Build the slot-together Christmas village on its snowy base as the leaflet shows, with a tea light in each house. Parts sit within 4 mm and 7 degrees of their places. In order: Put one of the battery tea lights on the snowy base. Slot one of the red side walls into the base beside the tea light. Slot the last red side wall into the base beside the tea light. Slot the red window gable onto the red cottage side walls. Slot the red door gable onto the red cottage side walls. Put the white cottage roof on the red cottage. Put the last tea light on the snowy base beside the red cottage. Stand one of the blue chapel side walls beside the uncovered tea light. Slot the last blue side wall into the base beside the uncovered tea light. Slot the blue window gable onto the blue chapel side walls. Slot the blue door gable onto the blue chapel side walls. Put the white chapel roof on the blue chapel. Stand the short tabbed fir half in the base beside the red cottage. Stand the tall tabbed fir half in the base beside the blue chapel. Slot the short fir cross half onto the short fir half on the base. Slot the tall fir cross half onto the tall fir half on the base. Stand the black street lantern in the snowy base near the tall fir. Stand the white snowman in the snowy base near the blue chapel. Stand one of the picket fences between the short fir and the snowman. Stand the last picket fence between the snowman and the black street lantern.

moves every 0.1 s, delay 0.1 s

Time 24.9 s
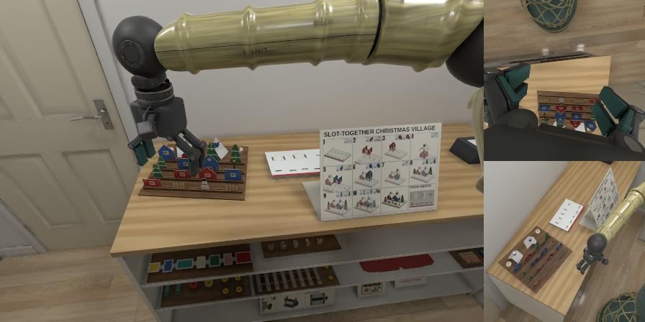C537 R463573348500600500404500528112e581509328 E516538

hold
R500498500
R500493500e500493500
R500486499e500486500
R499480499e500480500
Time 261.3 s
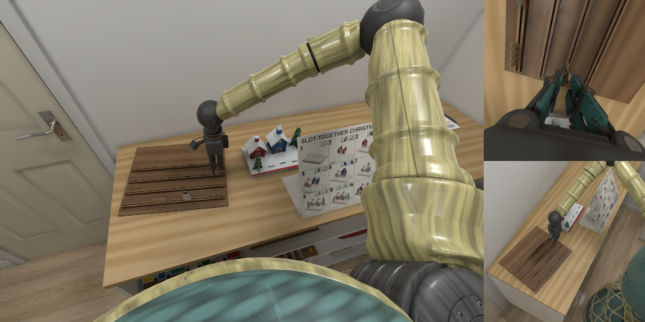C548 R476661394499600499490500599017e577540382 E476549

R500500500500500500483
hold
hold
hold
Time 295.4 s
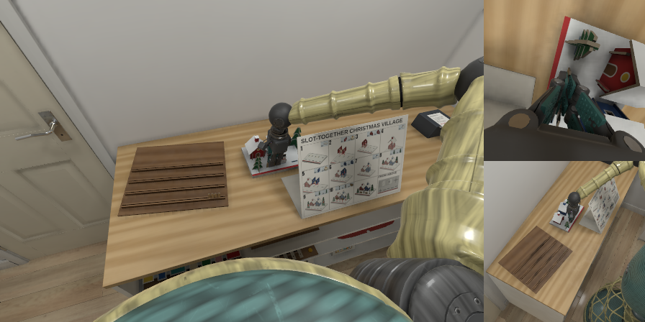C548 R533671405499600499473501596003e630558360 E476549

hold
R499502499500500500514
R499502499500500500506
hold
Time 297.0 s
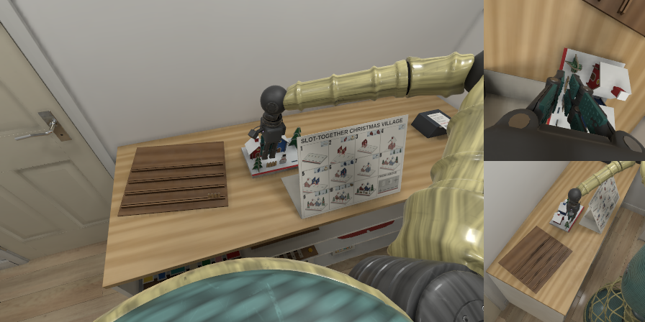C548 R520651396499600500479500598012e627551361 E476549

R455503470500503500500
R455507470
R455508470499502500500
R456509469499502500500e457499523
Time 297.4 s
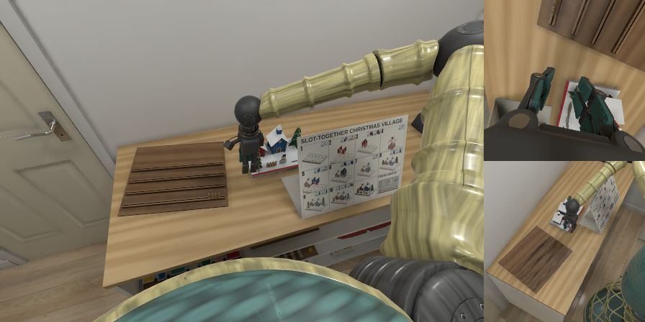C548 R501653383500600500483500599045e609547371 E476549

R456509470500502501500e456503521
R458511471500502501500
R463511475500502501500
R470511480500503501500
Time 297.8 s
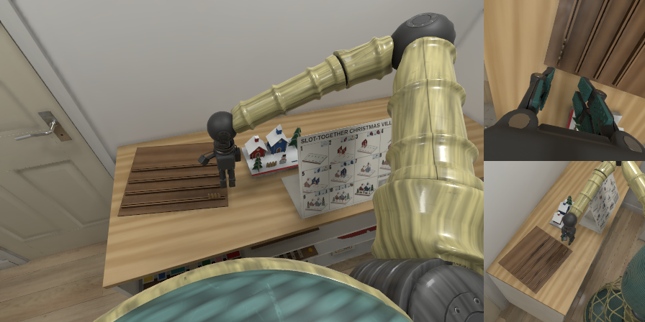C548 R483658371500600500486500599045e590547380 E476549

R479511485500503501500
R487510491500502501500
R494509496
R498508498
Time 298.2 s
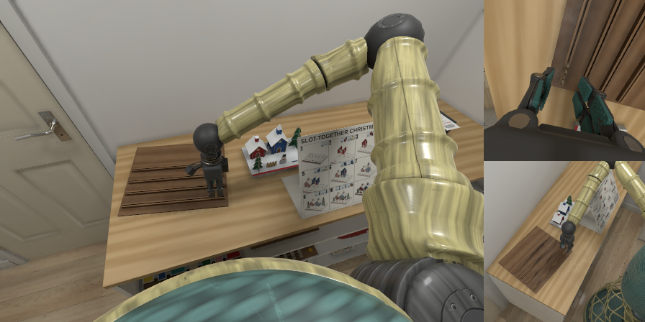C548 R477662367499600500489500599045e582549383 E476549

hold
R500501500
hold
hold
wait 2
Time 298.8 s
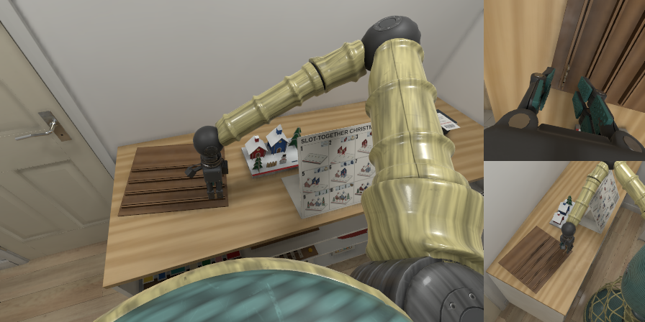C548 R477664367499600500489500599045e582550383 E476549

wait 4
R500507500500500500472
R500514499
R500515499
R499512500
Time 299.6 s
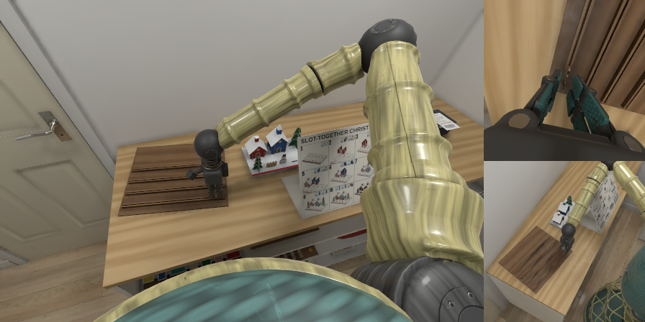C548 R477668366499600500489500599017e580552384 E476549

R499510500
R500508500e499508501
R500504500
hold
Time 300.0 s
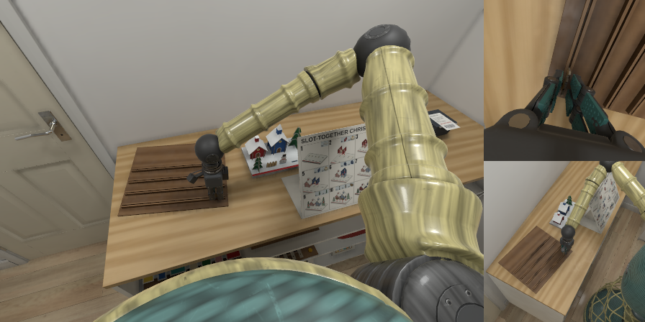C548 R477671367499600500489500599017e580554384 E476549

hold
R499500499500500500483
hold
hold
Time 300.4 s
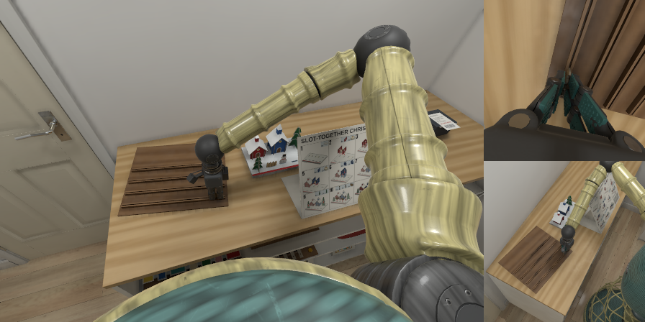C548 R477671367499600500489500599002e580554384 E476549

hold
R500496500
R500489500
R500482500
R500479500
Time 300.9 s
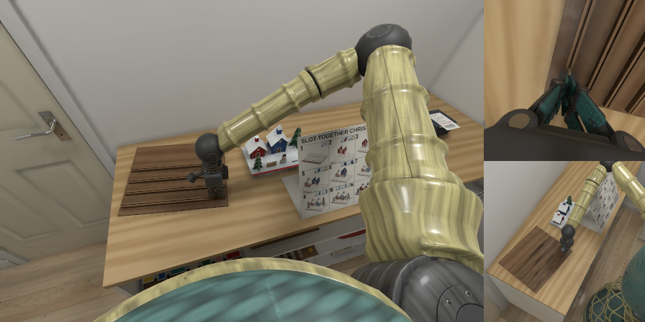C548 R477668366499600500489500599003e581552383 E476549

R500483500
hold
hold
hold
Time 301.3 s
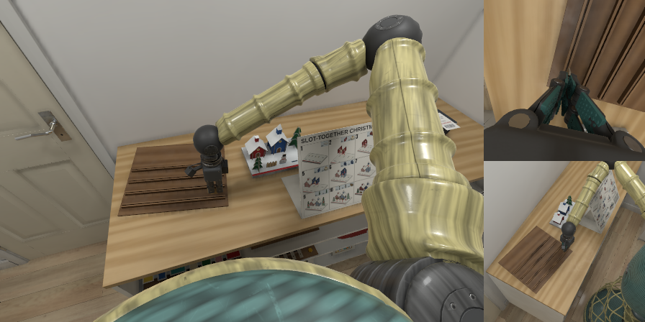C548 R477663367499600500489500599003e582549383 E476549

hold
R506493503498499499500
R515486508496498498500
R527484515495498499500e534499489
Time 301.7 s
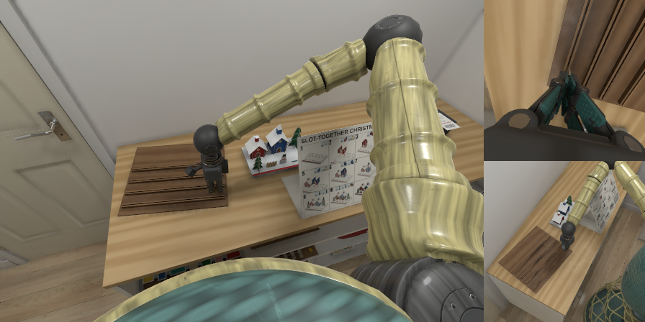C548 R479661368500600498488502599003e586548381 E476549

R538486522495498499500
R544488526496498499500
R545489526497498498500
R544490526497498498500
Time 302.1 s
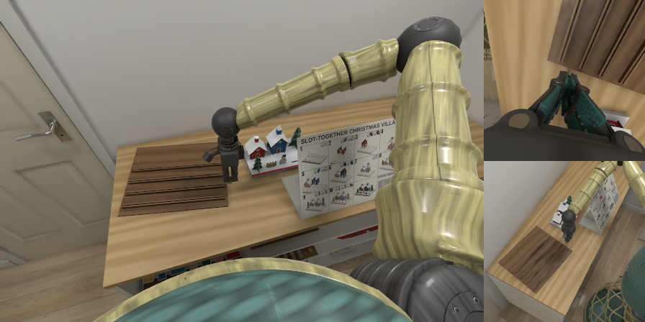C548 R495656377501600491485509599003e605548374 E476549

R545490527497498498500e540506479
R546491527497498499500
R546492527497498499500
R546493527497498498500
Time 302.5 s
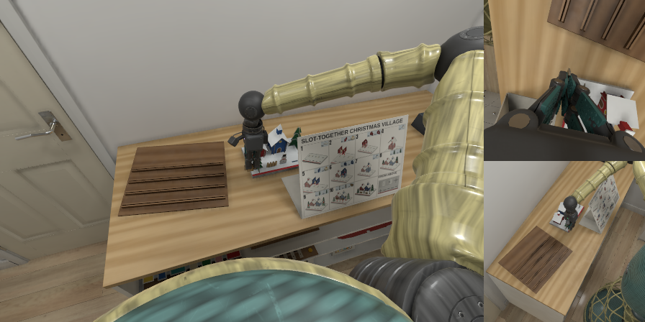C548 R517651390502599486482514597003e622551364 E476549

R545493527497498498500
R545494527497498498500
R546496527497498498500
R546500527497498499500e518510486
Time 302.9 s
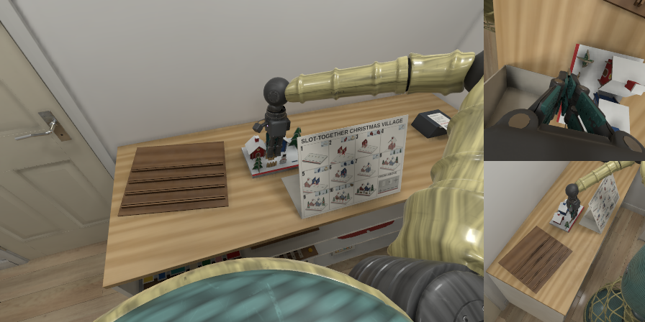C548 R535649400503598482480518596003e633553356 E476549

R545504527496498499500e513511490
R542513524495497498500e506509496
R535522521494496498500e499507502
R522529513495497498500e494509507
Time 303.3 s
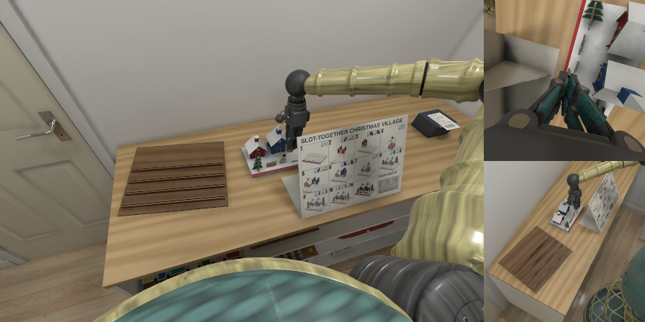C548 R554653411505597475476526594003e637557354 E476549

R509531506497498498500e490507510
R501525501
R499517500
R499510499
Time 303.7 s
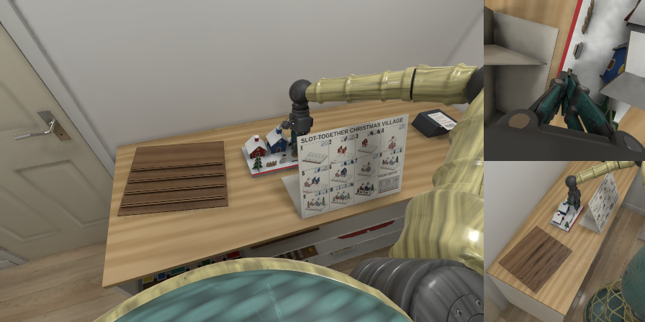C548 R558664414508595471474530592003e634559357 E476549

R499507499
R499503499
hold
hold
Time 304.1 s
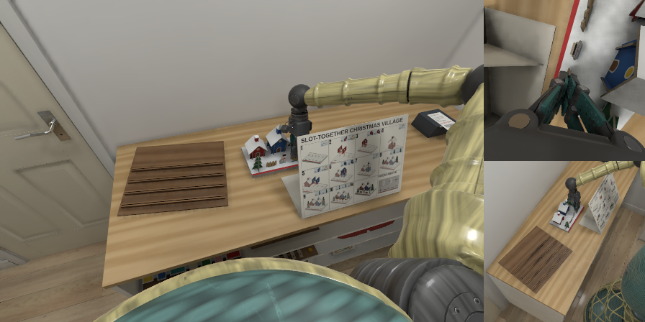C548 R558667414507595471474530592003e633560357 E476549

hold
R499500500
hold
hold
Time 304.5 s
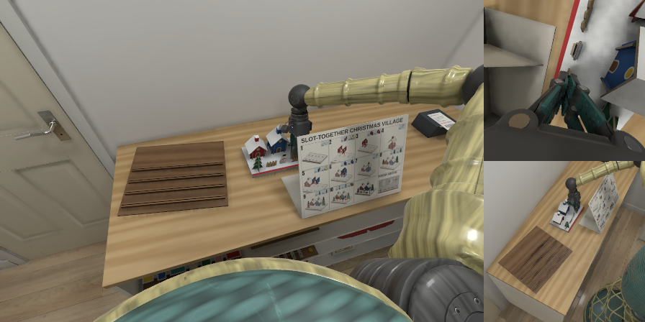C548 R558667414507595471474530592003e633560357 E476549

hold
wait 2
R500503499
R500506499
R499506499
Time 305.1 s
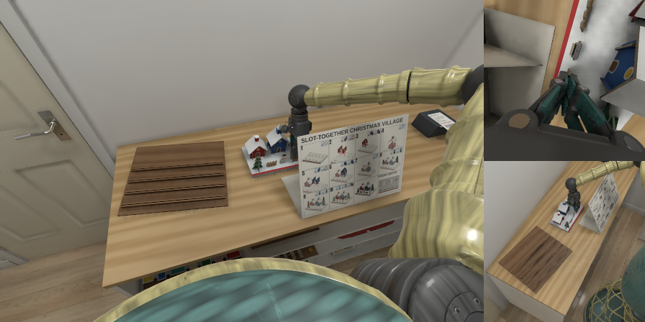C548 R558668414507595471474530592003e633560358 E476549

R499504500
R499503501
R499503502
R499503502
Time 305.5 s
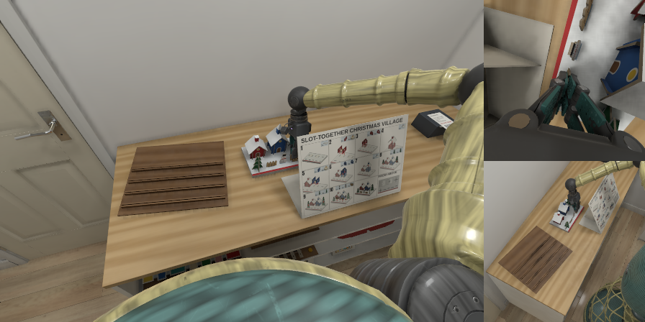C548 R558669415507595471474530592003e632560359 E476549

R499503502501500500500
R500502500505500501500
R500502499509500503500
R501503497512500504500
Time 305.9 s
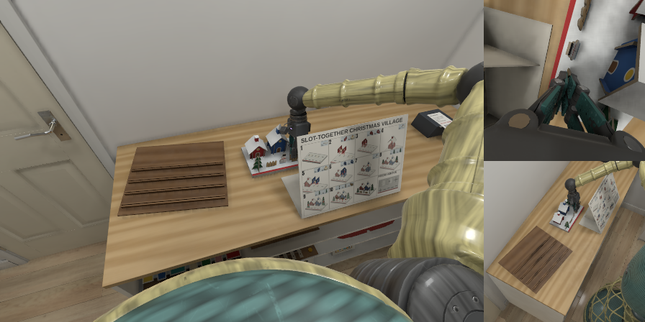C548 R558669414506597477474524593003e635560357 E476549

R501503496512500504500
R501503496512500504500
R501503496511500503500
R500504496509500503500
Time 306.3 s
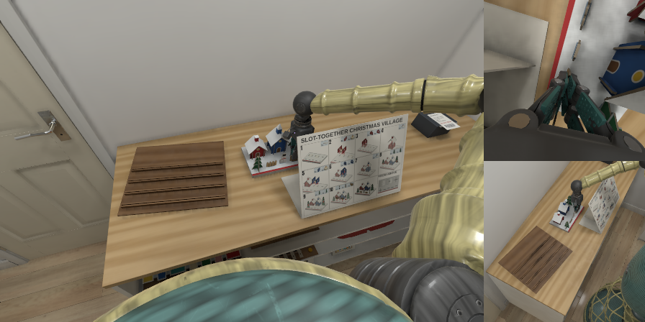C548 R558669413502600492473508596003e643562348 E476549

R500505497506500502500
hold
hold
R499503499
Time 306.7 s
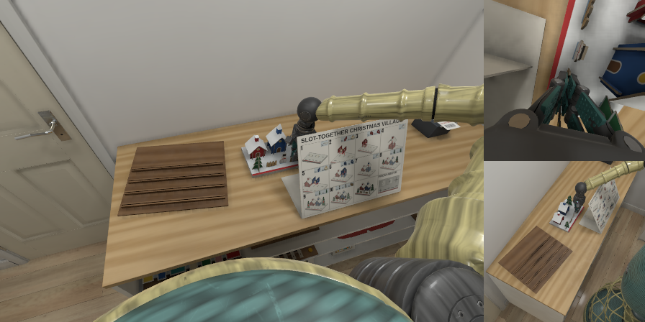C548 R559670412499600500473500596003e646564346 E476549

hold
R499503499500500500514
R499503499500500500506
hold
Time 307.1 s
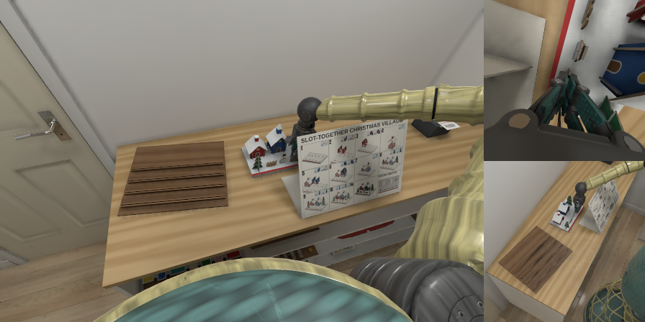C548 R558670412499600500473500596003e646564346 E476549

hold
hold
hold
hold
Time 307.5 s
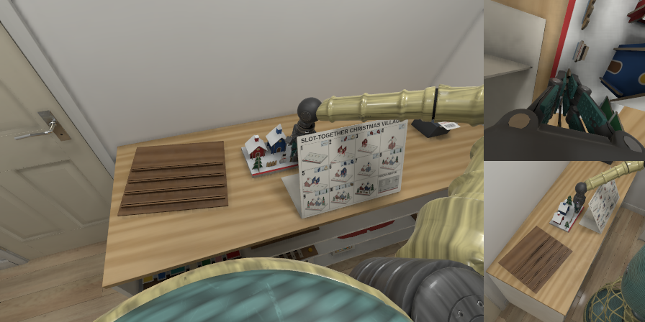C548 R558671412499600500473500596012e646564346 E476549

hold
hold
R500499499
hold
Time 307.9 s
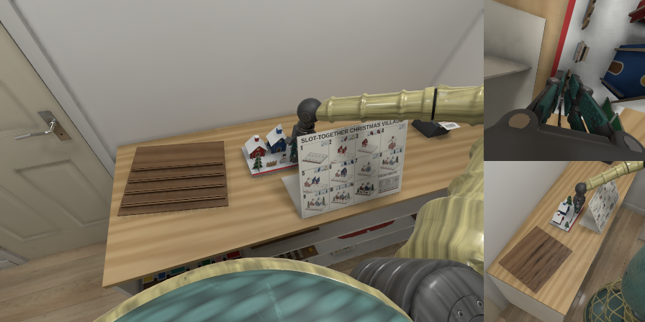C548 R559671411499600500473500596012e646564346 E476549

hold
hold
R499488500
R499476500
R500464499
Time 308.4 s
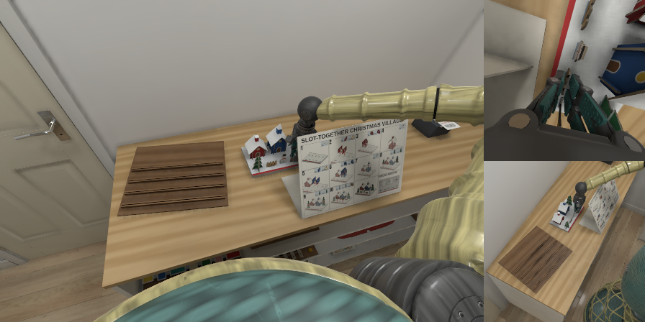C548 R558666412499600500473500596012e647563344 E476549

R500456499
R499450500
R496448499
R484454493
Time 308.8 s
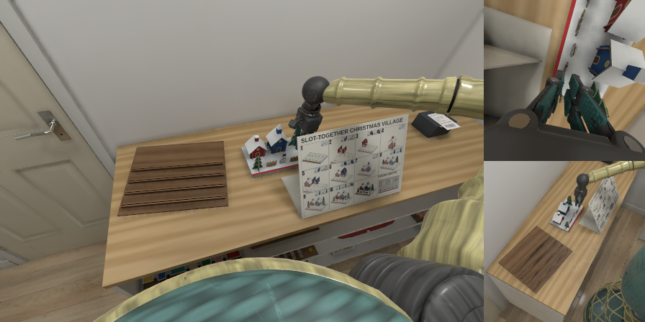C548 R557643411498600500473499596012e650560339 E476549

R469465486e491490510
R456480481e481486520
R450491479e475483525
R448496477e471484527
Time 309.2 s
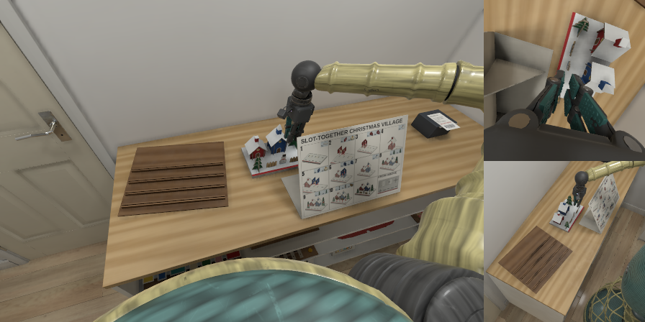C548 R542636404499600500473500596012e644555346 E476549

R448497476
R448498476
R448498477500500500540
R448498477500500500540
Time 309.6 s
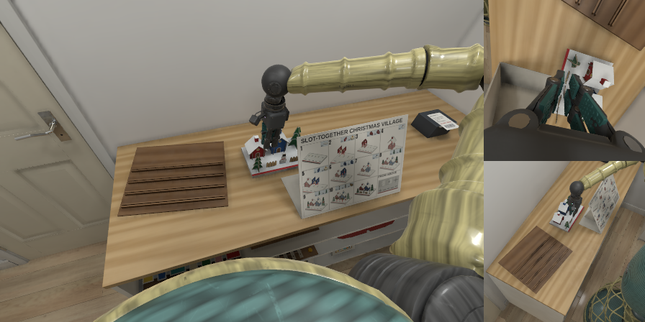C548 R519635394500600500473500596012e629547358 E476549

R449498477500500501540
R454498480499500501540e465490522
R462498483499500501540
R471499487500500501540
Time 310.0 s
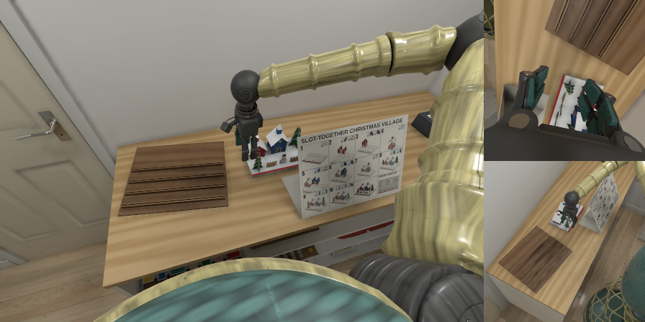C548 R500634386500600500473500596079e613542368 E476549

R479499491500500501533
R489499495
hold
hold
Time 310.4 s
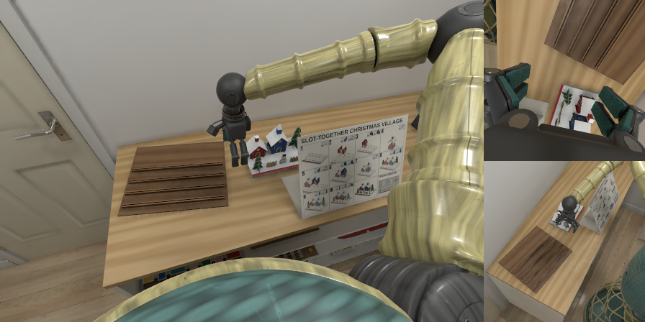C548 R495634384499600500473500596112e608540370 E476549

hold
hold
hold
hold
